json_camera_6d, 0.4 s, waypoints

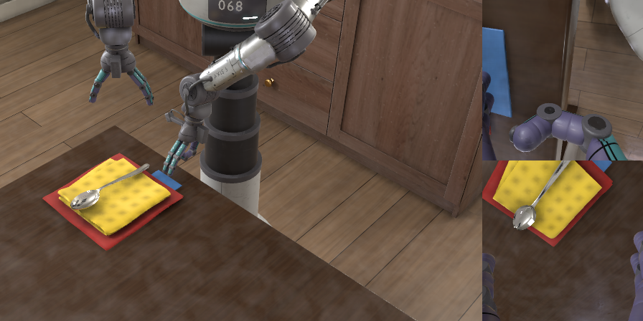R -207 -109 1226, -3 77 64, 100 0 5, 83, tips 0 -50 96, 8 49 97, -8 49 97. L -115 7 1459, -21 86 47, 64 -24 73, 23, tips 0 -15 63, 8 -49 97, -8 -49 97. Camera 1713, 3 -77 -64
{"right": {"position": [-0.207, -0.109, 1.226], "rotation": [-0.038, -0.640, 0.767, 0.999, 0.001, 0.051], "gripper": 0.083, "thumb": [0.000, -0.050, 0.096], "index": [0.008, 0.049, 0.097], "middle": [-0.008, 0.049, 0.097]}, "left": {"position": [-0.115, 0.007, 1.459], "rotation": [-0.741, -0.451, 0.498, 0.638, -0.241, 0.731], "gripper": 0.023, "thumb": [0.000, -0.015, 0.063], "index": [0.008, -0.049, 0.097], "middle": [-0.008, -0.049, 0.097]}}

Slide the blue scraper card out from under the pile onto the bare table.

{"right": {"position": [-0.207, -0.109, 1.226], "rotation": [-0.038, -0.640, 0.767, 0.999, 0.001, 0.050], "gripper": 0.083, "thumb": [0.000, -0.050, 0.096], "index": [0.008, 0.049, 0.097], "middle": [-0.008, 0.049, 0.097]}, "left": {"position": [-0.111, 0.020, 1.476], "rotation": [-0.747, -0.447, 0.493, 0.632, -0.245, 0.735], "gripper": 0.022, "thumb": [0.000, -0.016, 0.065], "index": [0.008, -0.049, 0.097], "middle": [-0.008, -0.049, 0.097]}}
